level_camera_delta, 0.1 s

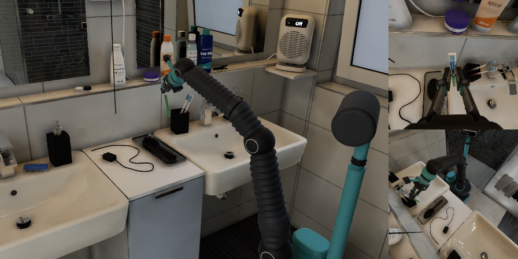R -100 496 1527, -35 59 73, 83 -16 53, 10. Camera 749, 2 41 91, 100 -4 0

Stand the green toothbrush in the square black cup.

R516503548514501489496
